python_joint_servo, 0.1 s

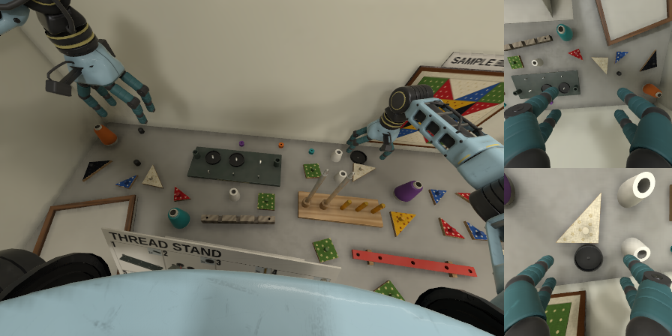R joints 61 44 -66 62 70 -81 -66, 568 -361 62, 3 0 -100, 17 98 0, 96, tips 19 -55 131, 19 57 132, -19 57 132, -19 -57 132. L joints 119 69 -105 108 -76 99 122, 435 316 313, 0 0 -100, 13 99 0, 80, tips 18 48 131, 19 -48 131, -19 -49 131, -19 48 131. Torso joints 737. Base. Head 5 59. Camera 122 6 622, 51 4 -86, 9 -100 0
right.servo_j([1.062, 0.774, -1.154, 1.076, 1.229, -1.415, -1.146])
right.gripper.move(0.096)
right.move_thumb(0.019, -0.055, 0.131)
right.move_index(0.019, 0.057, 0.132)
right.move_middle(-0.019, 0.057, 0.132)
right.move_ring(-0.019, -0.057, 0.132)
left.servo_j([2.083, 1.211, -1.824, 1.891, -1.330, 1.724, 2.121])
left.gripper.move(0.080)
left.move_thumb(0.018, 0.048, 0.131)
left.move_index(0.019, -0.048, 0.131)
left.move_middle(-0.019, -0.049, 0.131)
left.move_ring(-0.019, 0.048, 0.131)
torso.move(0.737)
base.move(0.000, 0.000, 0.000)
head.move(0.085, 1.028)

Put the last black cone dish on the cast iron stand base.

right.servo_j([1.051, 0.755, -1.158, 1.046, 1.222, -1.392, -1.155])
right.gripper.move(0.077)
right.move_thumb(0.019, -0.043, 0.131)
right.move_index(0.019, 0.047, 0.132)
right.move_middle(-0.019, 0.047, 0.132)
right.move_ring(-0.019, -0.047, 0.132)
left.gripper.move(0.081)
left.move_middle(-0.019, -0.048, 0.131)
